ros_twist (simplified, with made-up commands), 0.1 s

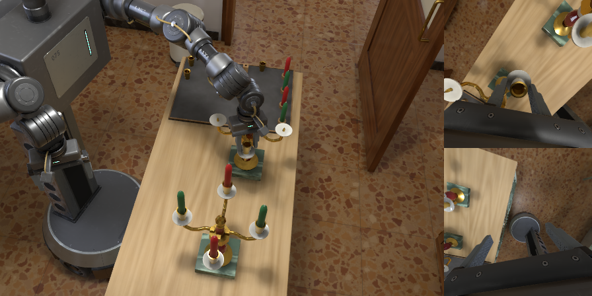R 360 -359 1240, 0 0 -100, -72 -70 0, 110. L 700 64 1083, 9 -7 -99, -76 -65 -2, 44. Base. Camera 950 -783 2200, -23 57 -79, 91 41 4

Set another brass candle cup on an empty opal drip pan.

right_twist: {linear: {x: 0.000, y: 0.000, z: 0.000}, angular: {x: 0.00, y: 0.00, z: 0.00}}
right_gripper: {position: 0.110}
left_twist: {linear: {x: 0.000, y: 0.002, z: 0.112}, angular: {x: 0.00, y: 0.00, z: 0.00}}
left_gripper: {position: 0.044}
cmd_vel: {linear: {x: 0.000, y: 0.000}, angular: {z: 0.00}}
